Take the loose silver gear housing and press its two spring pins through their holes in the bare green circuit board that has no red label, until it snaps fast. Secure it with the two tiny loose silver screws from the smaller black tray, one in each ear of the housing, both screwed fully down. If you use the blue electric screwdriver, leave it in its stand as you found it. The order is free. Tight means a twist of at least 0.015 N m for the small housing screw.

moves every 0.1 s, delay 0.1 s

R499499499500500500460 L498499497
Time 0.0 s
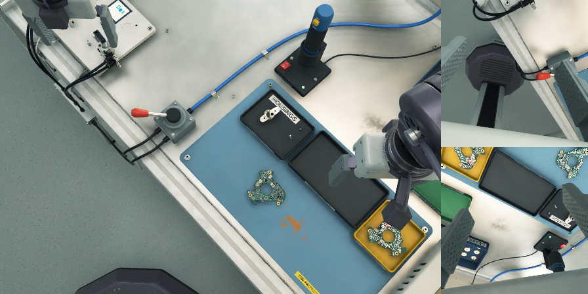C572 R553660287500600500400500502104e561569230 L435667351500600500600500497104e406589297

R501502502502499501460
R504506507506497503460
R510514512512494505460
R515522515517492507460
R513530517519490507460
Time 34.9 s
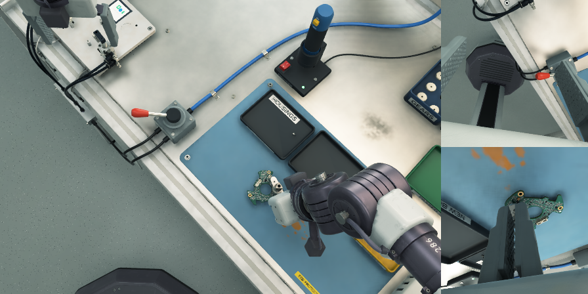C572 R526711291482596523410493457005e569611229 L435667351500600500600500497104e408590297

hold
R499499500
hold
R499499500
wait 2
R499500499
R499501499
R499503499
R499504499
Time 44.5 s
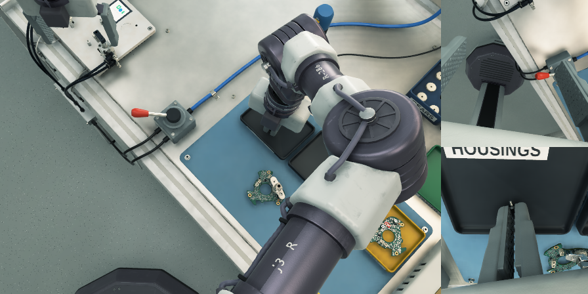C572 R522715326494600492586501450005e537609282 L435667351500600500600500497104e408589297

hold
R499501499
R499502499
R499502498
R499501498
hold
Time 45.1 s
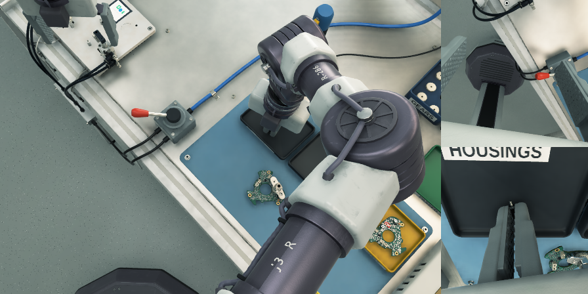C572 R522716326495600492586501449005e537609282 L435667351500600500600500497104e408589297

R499499498
hold
hold
R499499499
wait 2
R499499499500500500514
R499499499499500499504
R500496499501500499511
R500490499503500498500
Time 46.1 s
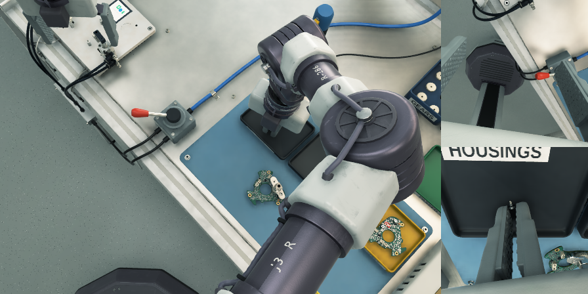C572 R522716326495599491586500449009e536609282 L435667351500600500600500497104e408589297

R501488500508500495500 L498499496
R501490502514500491500
R502493503520500488500
R502494505524500486500
R503494506526500485500
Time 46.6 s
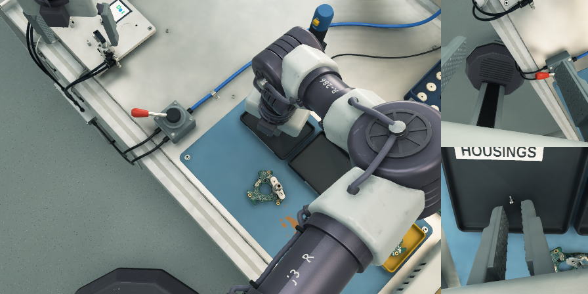C572 R523712327506599510586499449017e543606276 L435666351500600500600500497104e408589297

R503495506527500484500
R502495506527500484500
R502495506528500484500e500526498
R502494506527500484500
R503495504524500486500
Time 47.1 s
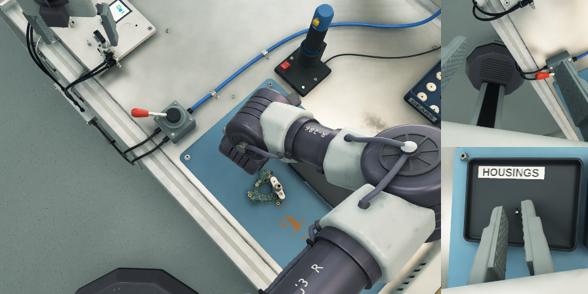C572 R524710330531579553586500450017e547612272 L435666351500600500600500497104e408589297

R502497503519500488500
R502500501513500492500
R500501501507500495500
hold
hold
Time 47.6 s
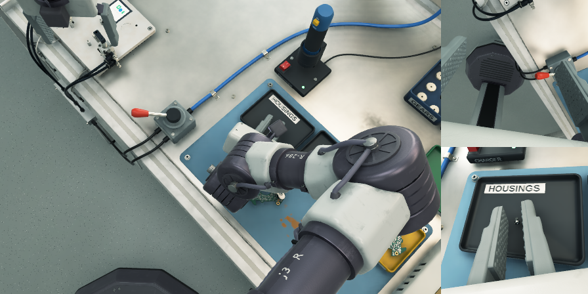C572 R526709332543554573586500449017e542619276 L435666351500600500600500497104e408589297

R499498499
hold
R499500499500500500494
R498502499
R498503499501500500500
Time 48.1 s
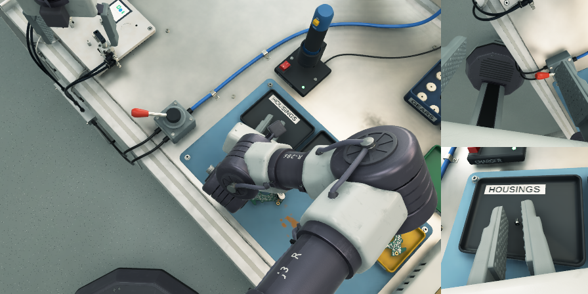C572 R526710332543553573586500449016e542619276 L435666351500600500600500497104e408589297

R499503499
R500502500
R499502499
R499502499
hold
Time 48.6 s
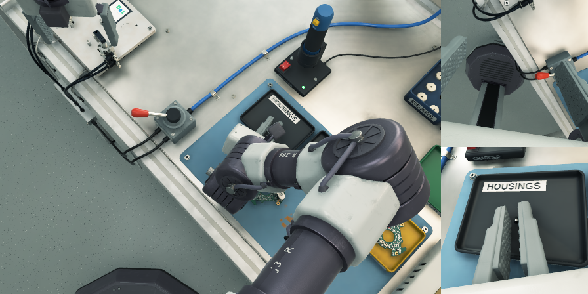C572 R526712332543553573586500449011e540619278 L435666351500600500600500497104e408589297

R499499499
hold
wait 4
R499499499500500500489
hold
R499499500
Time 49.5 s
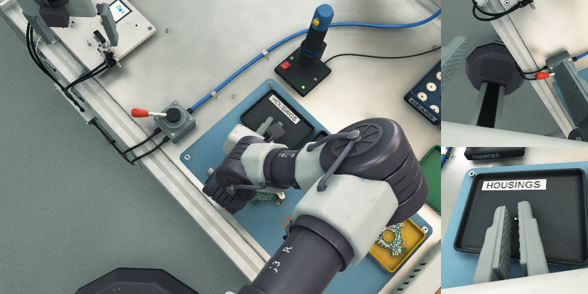C572 R526712332543553573586500449010e540619278 L435666351500600500600500497104e408589297

hold
hold
hold
R499491496499500500500
R498484492497499499500
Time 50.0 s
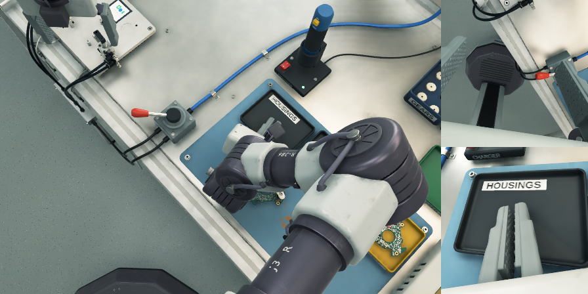C572 R526712332543553573586500449005e540619278 L435666351500600500600500497104e408589297

R497484489491497498500e523510474 L498499496
R497488487485495497500e517517477
R499492484478493497500e506506491
R499493482473491496500e498491505
R498495481471490496500e496479511
